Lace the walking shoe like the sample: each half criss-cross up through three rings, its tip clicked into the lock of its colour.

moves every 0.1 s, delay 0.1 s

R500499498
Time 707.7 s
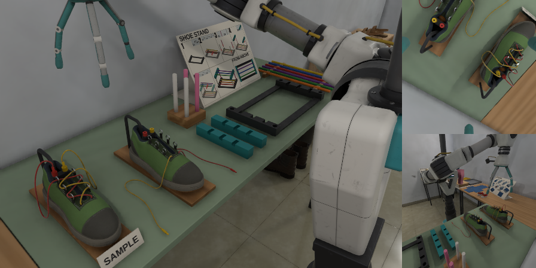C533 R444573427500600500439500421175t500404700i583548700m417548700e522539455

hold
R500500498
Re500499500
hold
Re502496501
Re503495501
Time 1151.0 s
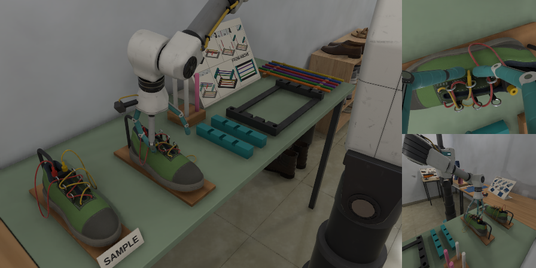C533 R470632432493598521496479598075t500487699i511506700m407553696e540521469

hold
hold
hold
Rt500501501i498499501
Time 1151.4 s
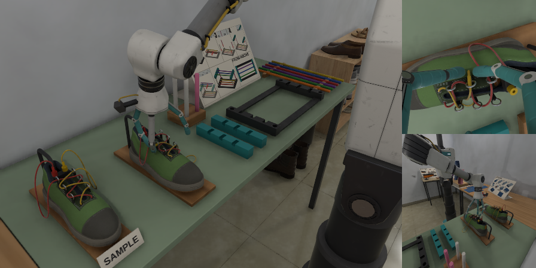C533 R470631432493598521496479598075t500487699i511506700m407553696e540521469

hold
hold
Rt500502500i497499499
Rt500503500i497498499
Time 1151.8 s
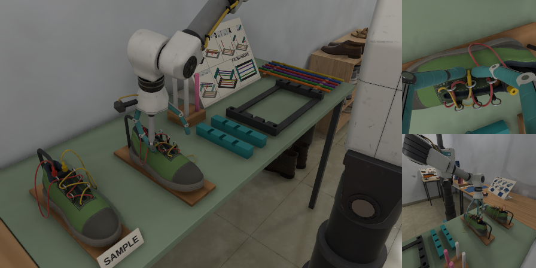C533 R470631432493598521496479598074t500488700i510505700m407553696e540521469

hold
Rt500503500i498499500
Rt500503499i498499500
Rt500504499
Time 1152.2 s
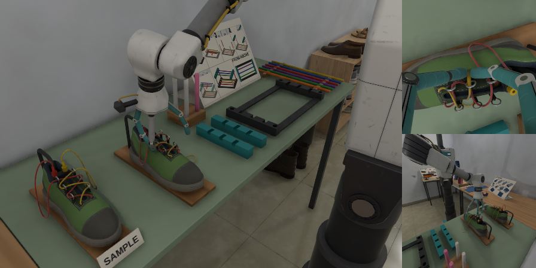C533 R470631432493598521496479598070t500491700i507504700m407553696e540521469

Rt500504498i497498499
Rt500504499i497497499
Ri498496499
Rt500502500
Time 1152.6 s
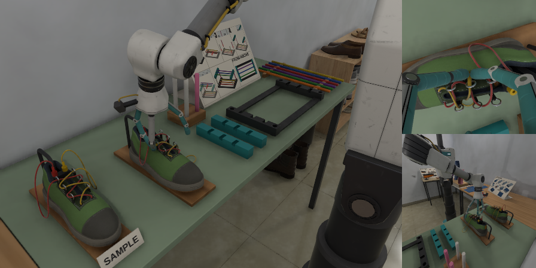C533 R470631432493598521496479598068t500494699i506505700m407553696e540521469

hold
Rt500499500i502500500
hold
Rt500499500i502501500
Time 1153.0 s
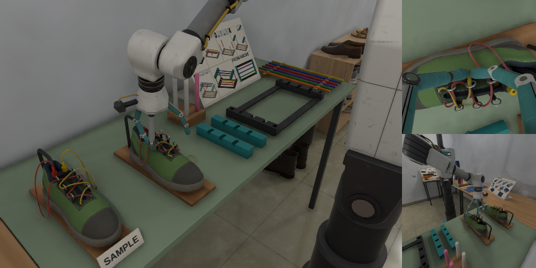C533 R470631432493598521496479598069t500492700i508505700m407553696e540521469

Rt500499500i501501500
Ri500501500
Rt500499500
Rt500499500
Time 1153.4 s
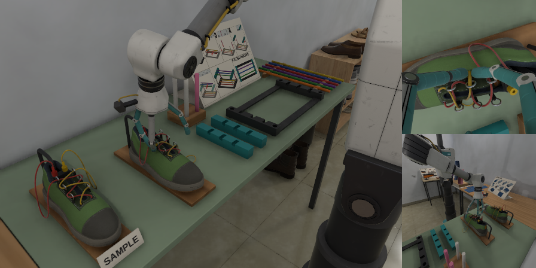C533 R470631432493598521496479598071t500491700i509506700m407553696e540521469

Ri501500499
Rt500498500
hold
hold
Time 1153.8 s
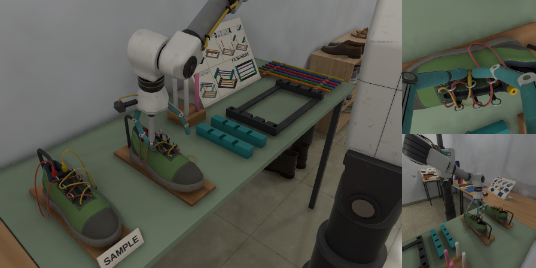C533 R470631432493598521496479598072t500490700i509506699m407553696e540521469

hold
hold
hold
R501500498
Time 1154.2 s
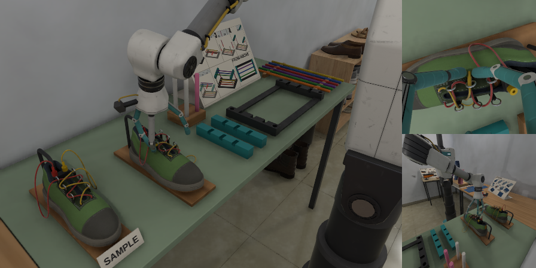C533 R470631432493598521496479598073t500489700i509506699m407553696e540521469

hold
R501501499
hold
hold
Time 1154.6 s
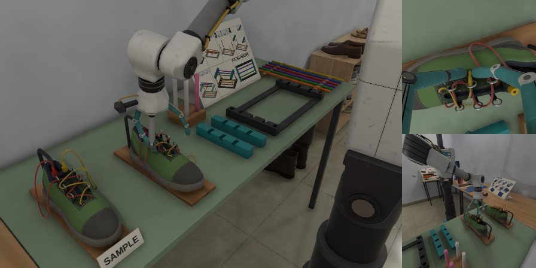C533 R470632432493598521496479598073t500489700i509506699m407553696e540521469

hold
Rt500502500i499499501
hold
Ri498498500
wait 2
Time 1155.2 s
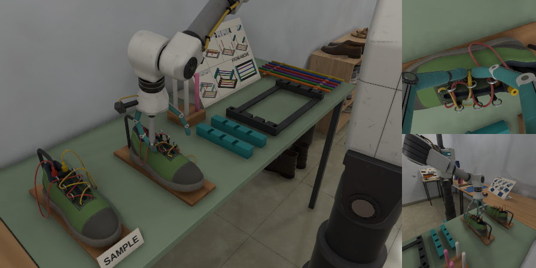C533 R470632432493598521496479598071t500491700i509505700m407553696e540521469

hold
hold
hold
hold
Rt500503500i498499500
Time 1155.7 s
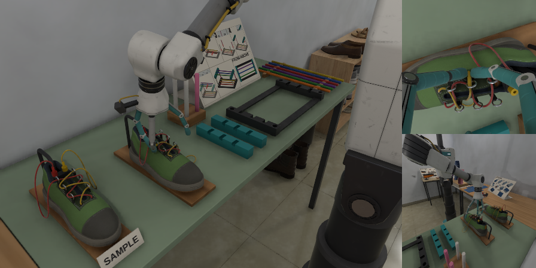C533 R470632432493598521496479598070t500491700i508504700m407553696e540521469

hold
Rt500503499i498499500
Rt500503499i497498499
Ri497497499
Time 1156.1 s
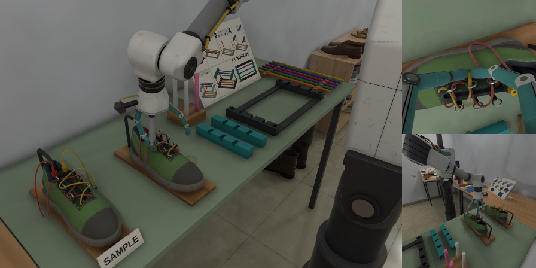C533 R470632432493598521496479598069t500493700i507505700m407553696e540521469

Rt500503499i497496499
hold
hold
hold
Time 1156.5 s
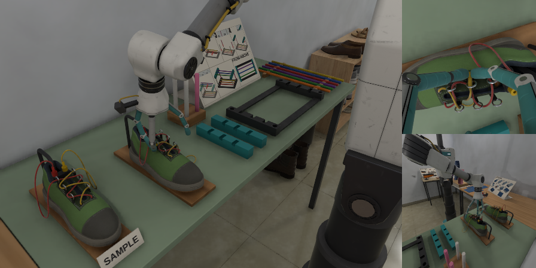C533 R470632432493598521496479598068t500493700i507505700m407553696e540521469

R499499498
R498499497
R496499495
R494498494500499499500
R492497494501498497500
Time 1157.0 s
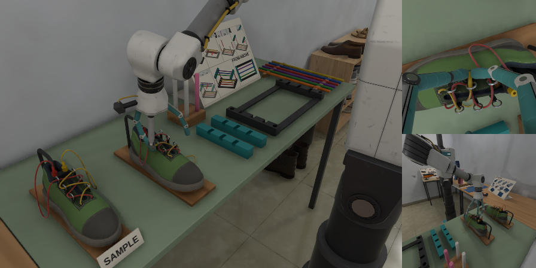C533 R469632431493598521496479598068t500493700i507505700m407553696e539521468

R491496493502496494500
R490493489503492491500e478493480
R488490484502488490500
R488487480502484490500
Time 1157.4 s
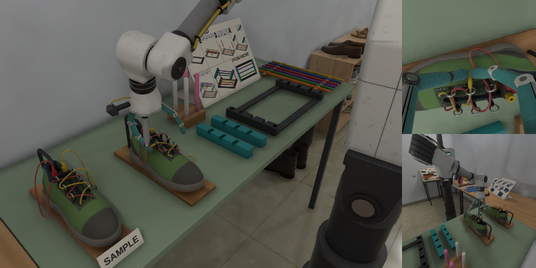C533 R467631430498598522490478597068t500493700i507505700m407553696e535521464

R489485478501482491500
R491484477500481492500
R493485477499480492500
R497490477498480494500e489494488
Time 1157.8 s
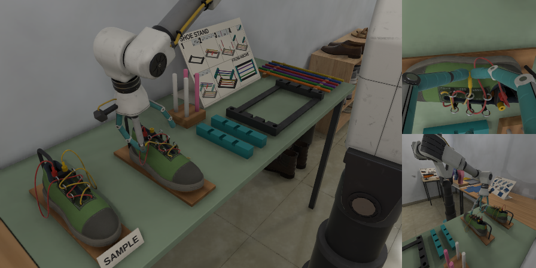C533 R463627423504597524469479593068t500493700i507505700m407553696e527518457

R501495477497479496500
R504499477497479497500
R506500478496479498500
R506501478496479498500
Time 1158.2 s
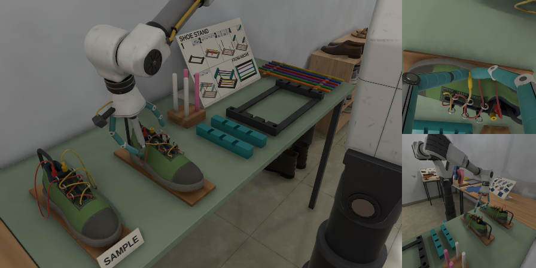C533 R463625416505597522449483585068t500493700i507505700m407553696e525516454

R506503478495480498500
R506503477495480498500
R507504477496480498500e498503498
R508507477496479498500
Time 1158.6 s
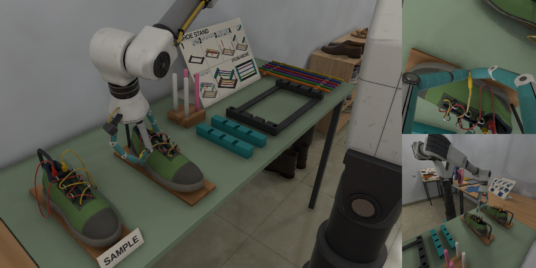C533 R465626408502598518428489568068t500493700i507505700m407553696e525517454

R510511478495479498500
R513516480495479499500
R516520481494479499500
R518522481494480499500e504512504
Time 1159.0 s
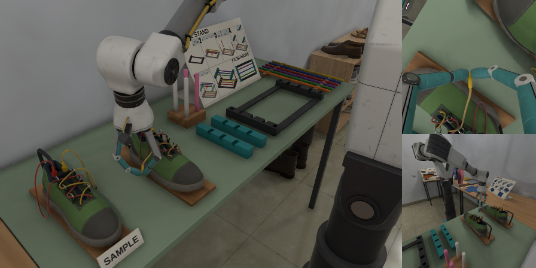C533 R468629401500599513413494549068t500493700i507505700m407553696e524519453

R517523482494480499500
R516525483495481499500
R515530485495483499500
R512533488496486500500
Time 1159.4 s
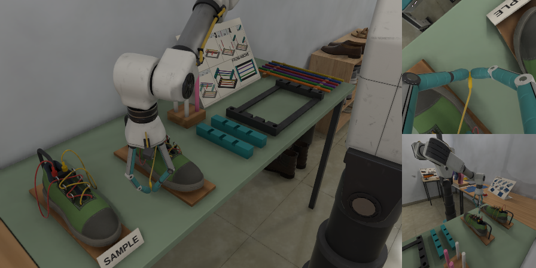C533 R473637394499600506404498528068t500493700i507505700m407553696e526524454

R510535491496490500500
R507531494497493500500
R506526496498495499500e500515498
R504520497
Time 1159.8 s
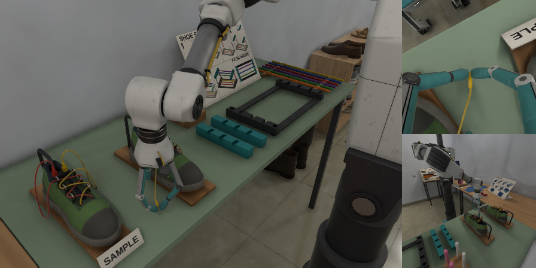C533 R477649391499600501401499514068t500493700i507505700m407553696e527532454

R502516497500498500500
R501511498
R502508497
hold
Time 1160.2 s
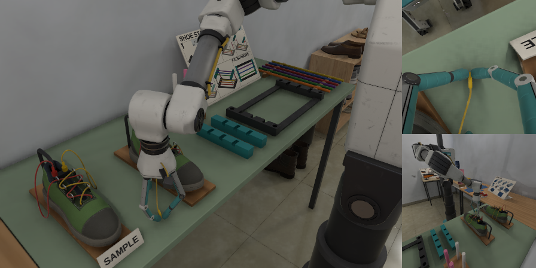C533 R478655390500600500401500511068t500493700i507505700m407553696e526535453

R501502498
hold
hold
hold
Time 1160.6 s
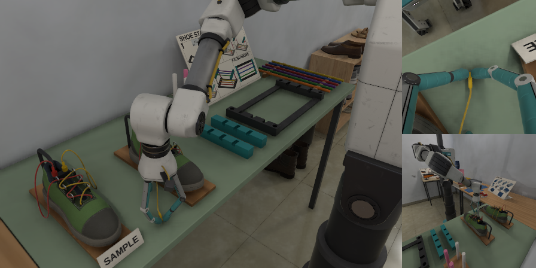C533 R478656390500600500401500511068t500493700i507505700m407553696e526536453

Rt500499500i501501500
hold
Rt500499500i502501500
Rt500499500
Ri502501500
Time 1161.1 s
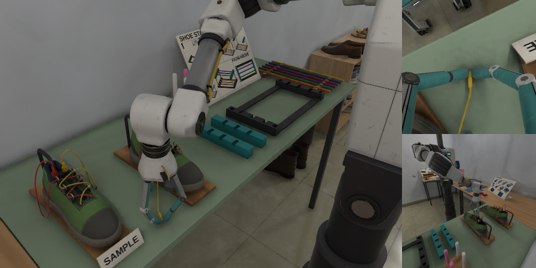C533 R478656390500600500401500511070t500492700i508506701m407553696e526536453

Rt500499500
Rt500499500i502500500
Ri502500500
Rt500499500
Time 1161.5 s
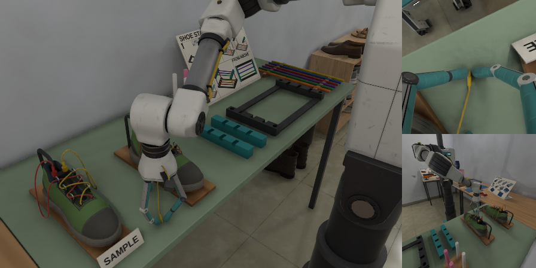C533 R478656390500600500401500511072t500491700i510507701m407553696e526536453

Rt500499500
Ri501501500
Rt500499500i501501500
Ri501501500
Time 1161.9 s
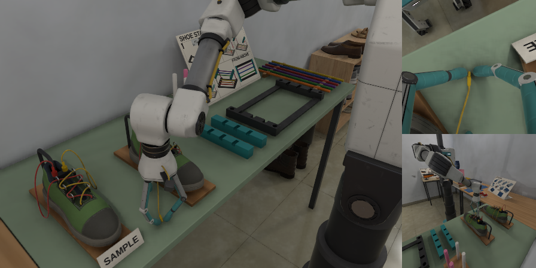C533 R478656390500600500401500511074t500490700i512507701m407553696e526536453

Rt500499500i502501500
Rt500499500
hold
Rt500499499i500500499
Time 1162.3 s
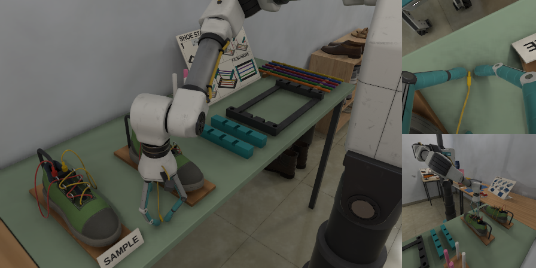C533 R478656390500600500401500511076t500489700i514508701m407553696e526536453

Rt500499499
Rt500498500
Rt500497501
hold
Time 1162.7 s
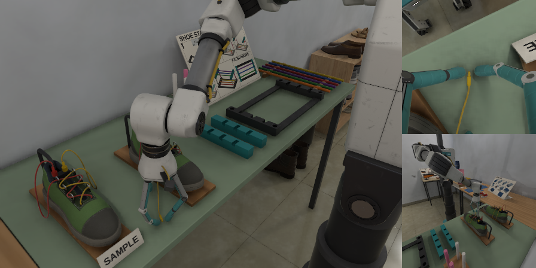C533 R478656390500600500401500511077t500487699i514508700m407553696e526536453

Rt500498500
hold
hold
hold
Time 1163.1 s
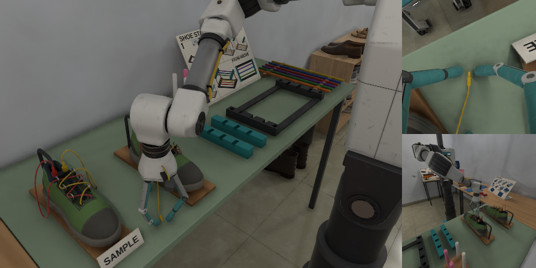C533 R478656390500600500401500511079t500485700i514508700m407553696e526536453

R499499500
R499500502
R498500504
R497500505
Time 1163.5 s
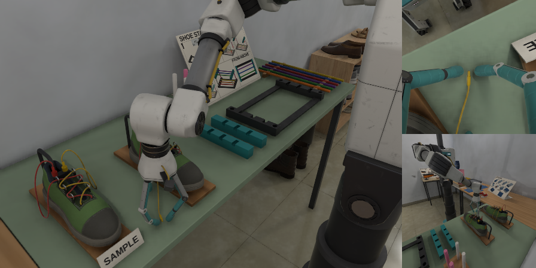C533 R478656390500600500401500511079t500484700i514508700m407553696e526536453

R497499506
R497499507500501500500
R497499507
R497500507
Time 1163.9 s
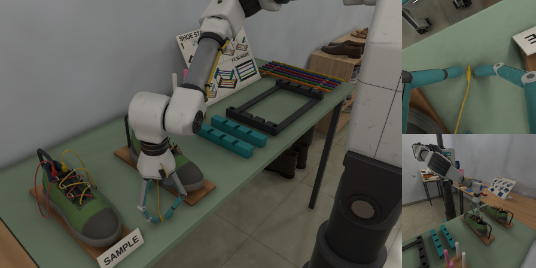C533 R477657393500600500401500511079t500484700i514508700m407553696e527536454

R497500505
R498500504
hold
R500499500
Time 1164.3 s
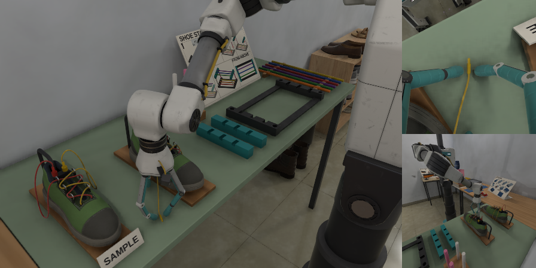C533 R476657395500600500401500512079t500484700i514508700m407553696e527536454

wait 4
R500500499
hold
hold
R500500499
R501500498
hold
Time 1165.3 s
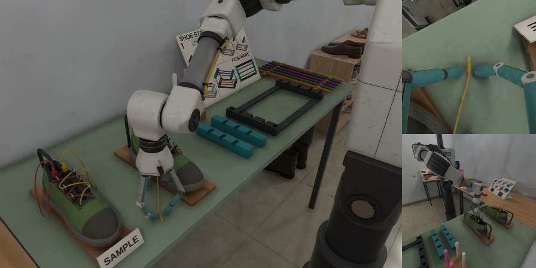C533 R476657395500600500401500512079t500484700i514508700m407553696e528536455

R501500498
R500500499
hold
Ri500499500
hold
R500500499i499499500
R500499499i499500500
hold
R500499499500500500500
hold
Ri500501500
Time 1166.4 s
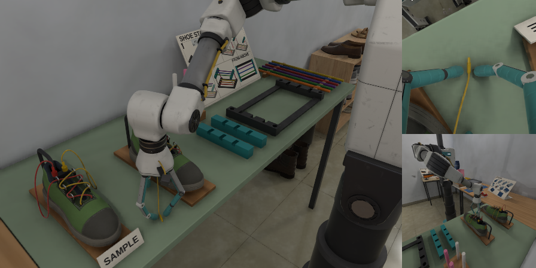C533 R476657395500600500401500512078t500484700i513507699m407553696e528536454

hold
Ri501500500
R501499498
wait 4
Rt500506500i493496499
hold
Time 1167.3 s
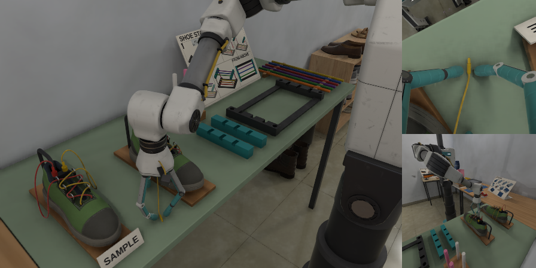C533 R476657395500600500401500512079t500484700i514508700m407553696e528536455

Rt500506500i493496499
Rt500507499i494497499
Ri496498499
Rt500506499i496498499
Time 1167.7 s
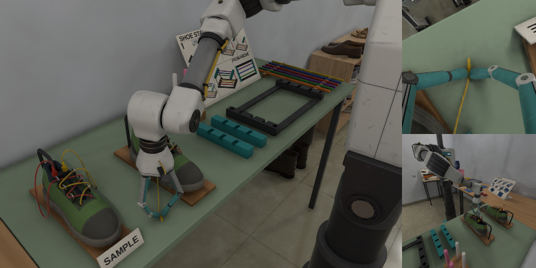C533 R476657395500600500401500512068t500492699i506503698m407553696e528536455

R500500499t500507498i495496498
Rt500508498i494494498
Rt500508497i494492497
Ri494491497
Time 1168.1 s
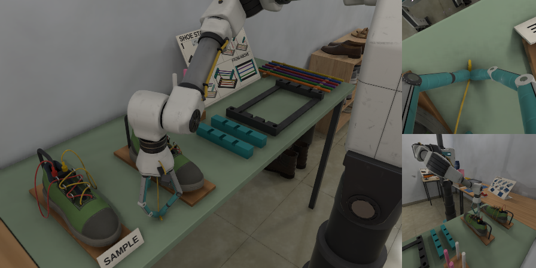C533 R476657395500600500401500512065t500497699i505504699m407553696e528536455

Rt500505498i494489496
hold
hold
R500499499
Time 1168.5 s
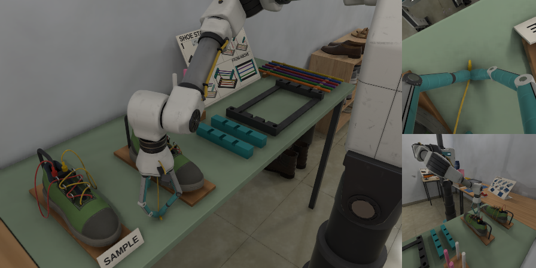C533 R476657395500600500401500512064t500497699i505504699m407553696e528536455

R501497498
R501491498
R501483498
R500473499
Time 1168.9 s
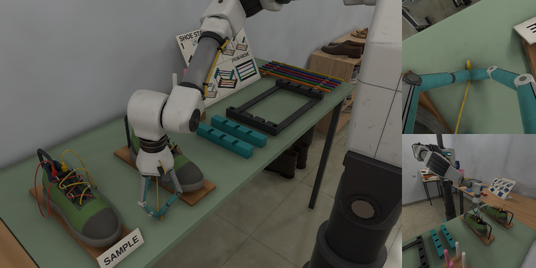C533 R476657395500600500401500512064t500496699i505503699m407553696e528536455

R500465500
R501460501
R500458502500501500500e504471509
R500458501
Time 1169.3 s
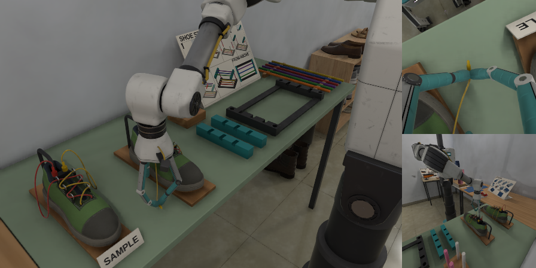C533 R476646395499600500401499512065t500496699i505503699m407553696e529530457

R499458501
R499459502500501499500
R499459502
R499459503499500499500e507474506
